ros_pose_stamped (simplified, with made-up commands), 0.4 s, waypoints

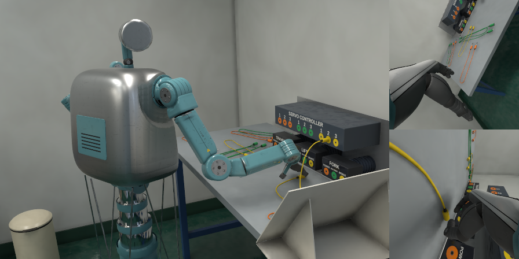R 483 -522 23, 60 -38 -71, 54 84 0, 12, tips 18 28 107, 17 66 108, 6 44 74. L 438 382 262, 18 17 -97, -68 73 0, 96, tips 15 12 123, 21 -106 124, 4 -106 125. Base. Camera -920 -1196 653, 72 64 -26, 65 -76 -7
right_pose: {position: {x: 0.4829, y: -0.5215, z: 0.0232}, orientation: {x: 0.258, y: 0.887, z: -0.106, w: 0.367}}
right_gripper: {position: 0.0121}
right_thumb: {thumb_x: 0.0178, thumb_y: 0.0278, thumb_z: 0.1065}
right_index: {index_x: 0.0174, index_y: 0.0662, index_z: 0.1076}
right_middle: {middle_x: 0.0064, middle_y: 0.0437, middle_z: 0.0743}
left_pose: {position: {x: 0.4381, y: 0.3817, z: 0.2617}, orientation: {x: -0.364, y: 0.923, z: 0.046, w: 0.115}}
left_gripper: {position: 0.0960}
left_thumb: {thumb_x: 0.0152, thumb_y: 0.0120, thumb_z: 0.1231}
left_index: {index_x: 0.0212, index_y: -0.1056, index_z: 0.1242}
left_middle: {middle_x: 0.0041, middle_y: -0.1062, middle_z: 0.1253}
base: {forward: 0.0000, left: 0.0000, turn_left: 0.000}

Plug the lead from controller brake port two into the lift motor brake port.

right_pose: {position: {x: 0.4829, y: -0.5215, z: 0.0035}, orientation: {x: 0.256, y: 0.888, z: -0.104, w: 0.368}}
right_thumb: {thumb_x: 0.0182, thumb_y: 0.0282, thumb_z: 0.1067}
right_index: {index_x: 0.0173, index_y: 0.0661, index_z: 0.1076}
right_middle: {middle_x: 0.0064, middle_y: 0.0438, middle_z: 0.0745}
left_pose: {position: {x: 0.4381, y: 0.3817, z: 0.2620}, orientation: {x: -0.368, y: 0.922, z: 0.047, w: 0.113}}
base: {forward: -0.0002, left: -0.0003, turn_left: 0.000}
